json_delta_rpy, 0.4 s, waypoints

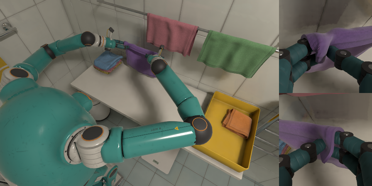R 601 -101 1083, 69 54 -48, 46 -84 -28, 0, tips 0 -8 143, 12 8 144, -12 7 144. L 590 86 1082, 76 -43 -49, -35 -90 25, 0, tips 0 8 143, 12 -8 144, -12 -9 144. Base. Camera -9 -459 1667, 48 37 -79, 58 -81 -2

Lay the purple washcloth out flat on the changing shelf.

{"right": {"position": {"x": 18.4, "y": -5.3, "z": -24.8}, "rotation": {"roll": -0.1, "pitch": -0.4, "yaw": -0.3}, "grip": 0.01, "thumb": {"thumb_x": 0.0, "thumb_y": 9.0, "thumb_z": -4.2}, "index": {"index_x": 0.0, "index_y": -6.7, "index_z": -2.9}, "middle": {"middle_x": 0.0, "middle_y": -6.6, "middle_z": -3.0}}, "left": {"position": {"x": 17.1, "y": -2.0, "z": -24.8}, "rotation": {"roll": 0.1, "pitch": -0.2, "yaw": 0.1}, "thumb": {"thumb_x": 0.0, "thumb_y": -9.0, "thumb_z": -4.1}, "index": {"index_x": 0.0, "index_y": 6.0, "index_z": -2.8}, "middle": {"middle_x": 0.0, "middle_y": 6.6, "middle_z": -2.8}}, "base": {"forward": 0.1, "left": -0.4, "turn_left": 0.0}}
